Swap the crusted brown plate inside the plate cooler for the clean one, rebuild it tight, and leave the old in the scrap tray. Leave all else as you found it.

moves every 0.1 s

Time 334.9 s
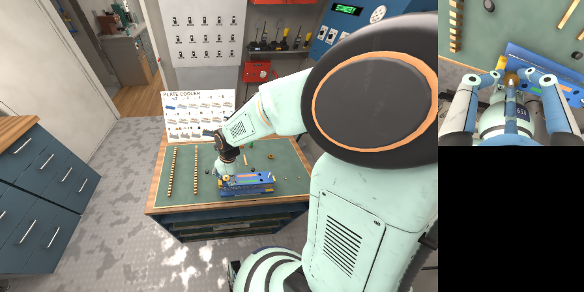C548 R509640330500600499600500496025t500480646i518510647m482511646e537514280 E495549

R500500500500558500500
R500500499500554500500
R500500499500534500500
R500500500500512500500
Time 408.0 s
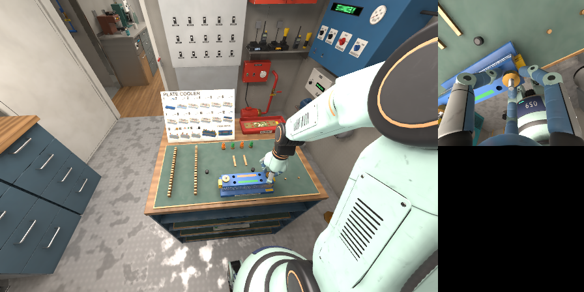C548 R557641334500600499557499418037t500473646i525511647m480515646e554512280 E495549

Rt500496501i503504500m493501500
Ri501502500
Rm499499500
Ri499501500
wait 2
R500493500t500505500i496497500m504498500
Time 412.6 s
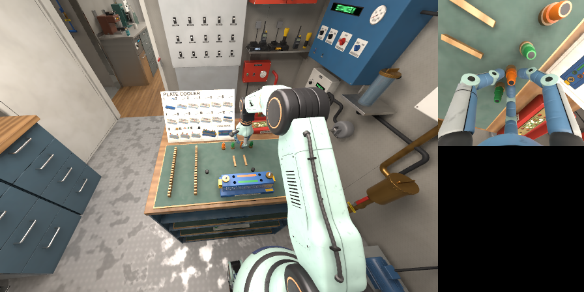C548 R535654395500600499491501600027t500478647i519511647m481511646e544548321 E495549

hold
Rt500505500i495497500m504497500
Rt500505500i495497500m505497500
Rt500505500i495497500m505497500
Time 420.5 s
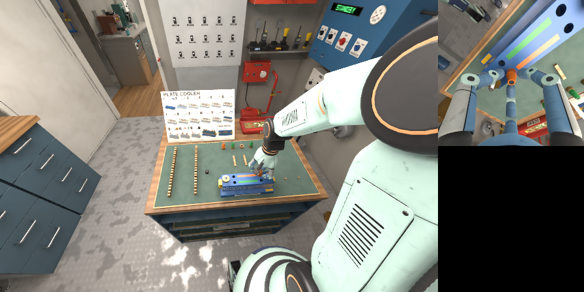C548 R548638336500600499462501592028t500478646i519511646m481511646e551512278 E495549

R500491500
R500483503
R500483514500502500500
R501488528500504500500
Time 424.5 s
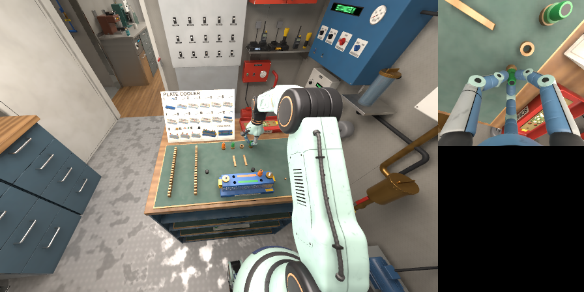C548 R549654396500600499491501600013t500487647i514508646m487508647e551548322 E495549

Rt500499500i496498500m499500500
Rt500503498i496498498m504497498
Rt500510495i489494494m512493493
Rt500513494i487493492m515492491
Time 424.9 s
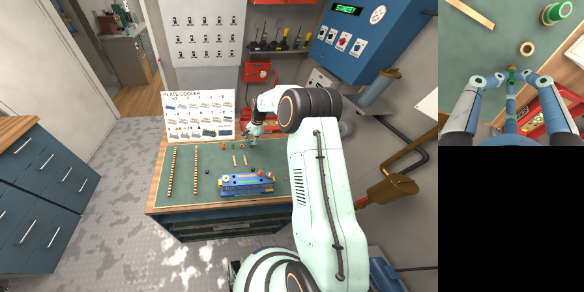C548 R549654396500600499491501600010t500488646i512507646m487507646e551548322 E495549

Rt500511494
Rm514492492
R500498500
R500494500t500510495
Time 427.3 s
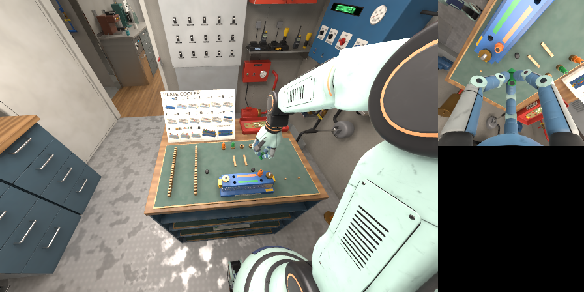C548 R549622346500600500469500595008t500490646i511506645m488507646e551510275 E495549

R500504453499494500500
R500514466499496500500
R500521481499498500500
R499522493499499500500
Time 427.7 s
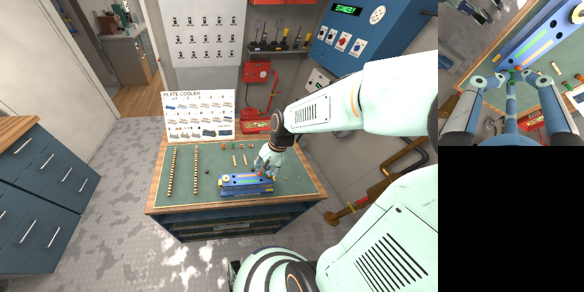C548 R549626331500600500463500593008t500490646i511506645m488507646e552508266 E495549

R499519499
R500516500
R500511499
hold
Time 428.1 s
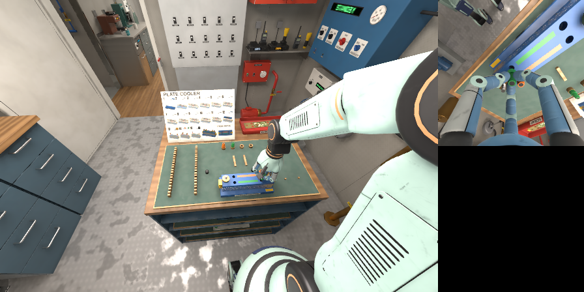C548 R549634330500600499462501593008t500490646i512506645m488507646e551509271 E495549

hold
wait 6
R499501499
R499503499
R499505499
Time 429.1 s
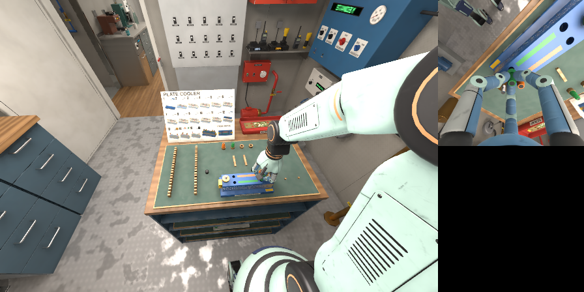C548 R548635329500600499462500593008t500490646i512506645m488507646e551509271 E495549

R500505500
R500504500
R500503500
hold
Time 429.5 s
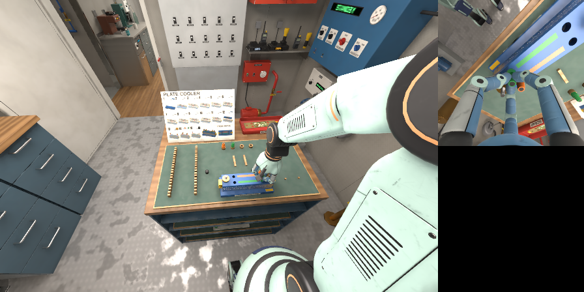C548 R548637329500600499462500593003t500493644i509505644m491505645e551510272 E495549

hold
hold
R500502500t500512493i484491490
R500504500
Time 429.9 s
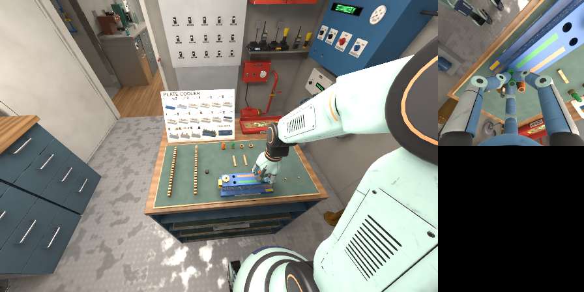C548 R548637329500600499462500593005t500492645i510505645m490505645e551510273 E495549

R500505500
R500505500
R500505500
R500505500
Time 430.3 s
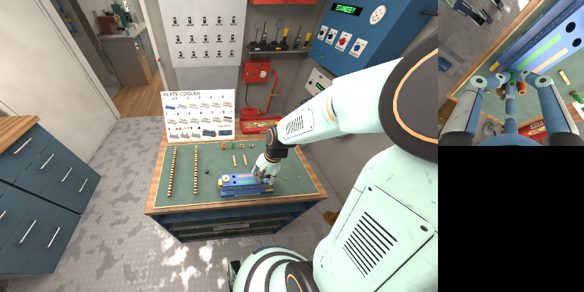C548 R548639329500600500462500593007t500490645i511505645m489505645e551510274 E495549

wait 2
R500503500
R500500500
R499498500
R499497500
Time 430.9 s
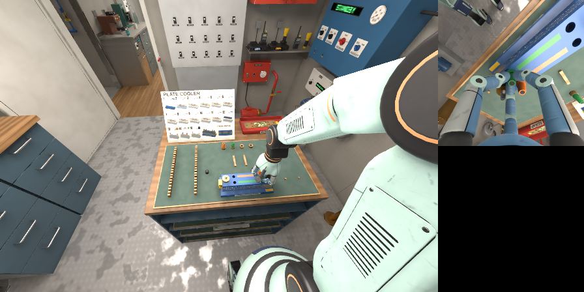C548 R548638329500600499462500593008t500490646i512506645m488506646e551510273 E495549

R500497500
Rt500515492m520491487
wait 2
Rt500508496i490495494m511495494
Rt500499500i499500500m500499500
Rt500498500i502501500m498501500
Rt500496500i503502500m497502500
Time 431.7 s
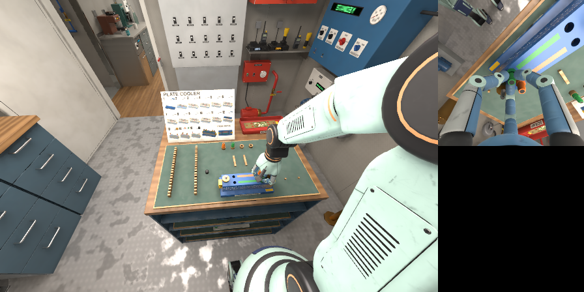C548 R548638329500600499462500593013t500487646i514507646m486507647e551510273 E495549

Rt500491500i507504500m494504500
Rt500491500i506504500m494504500
Rt500494500i503503500m497503500
hold
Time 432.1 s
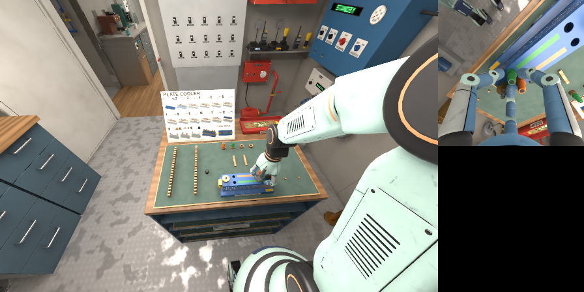C548 R548638329500600499462500593028t500478646i519511646m481511646e551510273 E495549

hold
hold
R500491500
R498483503
R492483513500501500500
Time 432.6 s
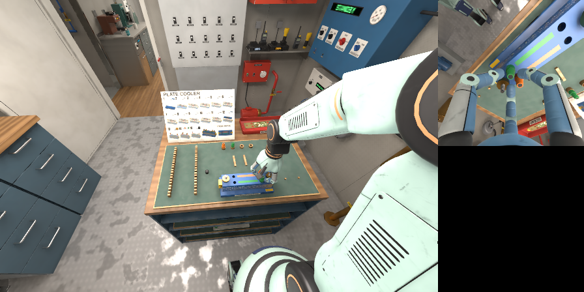C548 R548633330500600500462500593028t500478646i519511646m481511646e551509271 E495549

R484489525500503500500
R477494536500505500500
R474499542500506500500
R473501543500506501500
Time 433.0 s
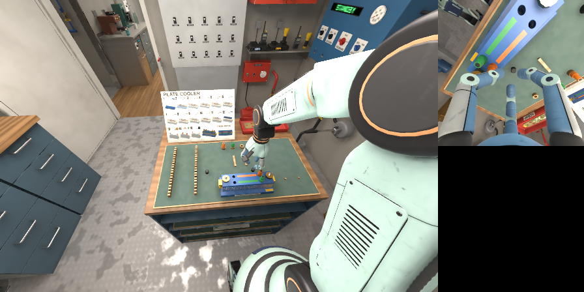C548 R538631346500600499470501595028t500478646i519511646m481511646e548512279 E495549

R472501543500506501500
R472500543500506500500
R472501544501506500500
R472501544501506501500
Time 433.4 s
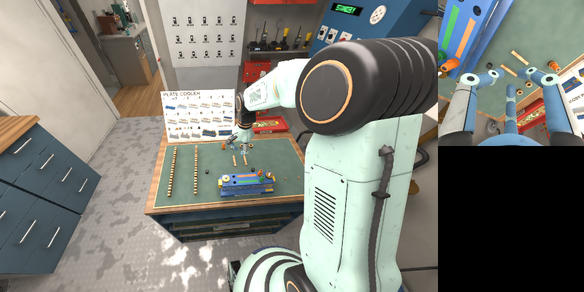C548 R525631365500600499478501598028t500478646i519511646m481511646e542520294 E495549

R472501543501506501500
R472500543501505500500
R473501543501505500500
R476507539501505500500
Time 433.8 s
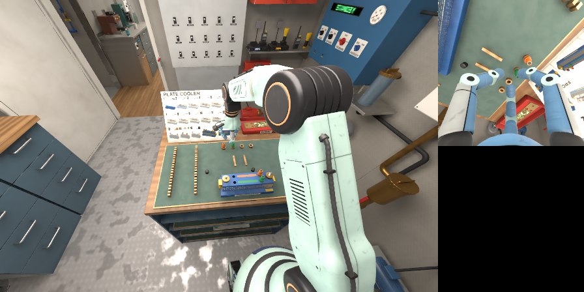C548 R514631384500600499486501599028t500478646i519511646m481511646e536532307 E495549

R479513533501505501500
R486521523501503501500
R492527513501502500500
R496529506
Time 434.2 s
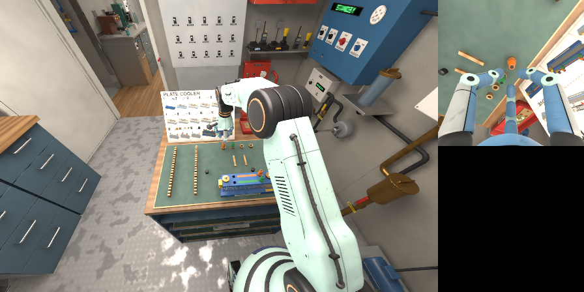C548 R508641393500600499491501600028t500478646i519511646m481511646e531545316 E495549

R499525502
R500516499
hold
hold
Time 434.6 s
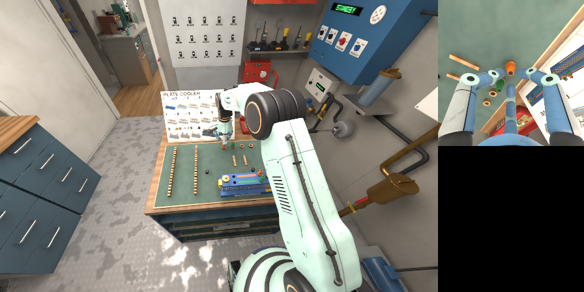C548 R508646393500600499491501600028t500478646i519511646m481511646e531548318 E495549

hold
hold
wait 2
R500509500
R500518500
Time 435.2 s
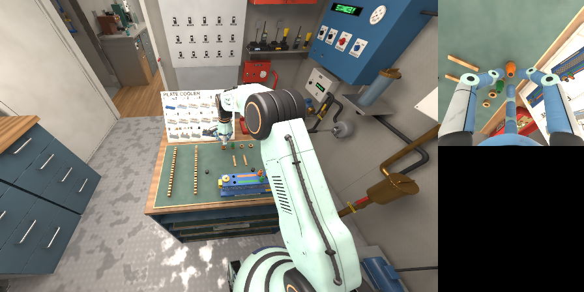C548 R508649393500600500491500600028t500478646i519511646m481511646e531548319 E495549

R500519500
R500513499
R500507499
hold
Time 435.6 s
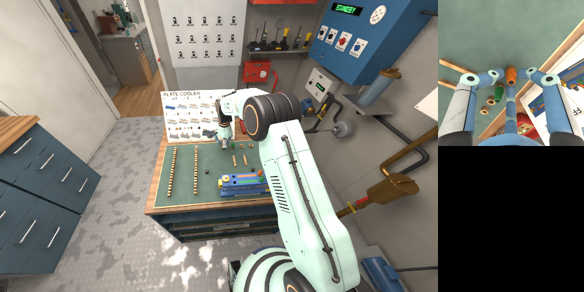C548 R508654393500600499491501600028t500478646i519511646m481511646e530551320 E495549

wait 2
Rt500504500i497498500m504498500
hold
Rt500504500m504498500
Rt500504500i497498500m504498500
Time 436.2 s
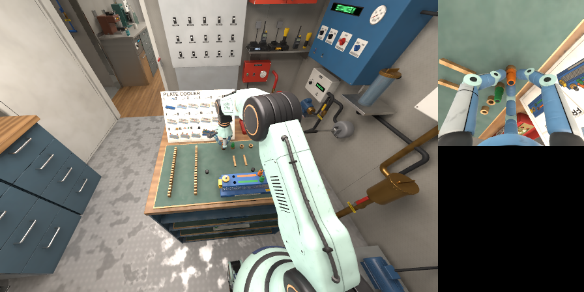C548 R508654393500600500491500600020t500482646i516509646m484509646e530551320 E495549

Rt500504500i497498500m504498500
Rt500504500i497498500m504497500
Rt500504500i497498500m504497500
Rt500505500i496498500m501500500
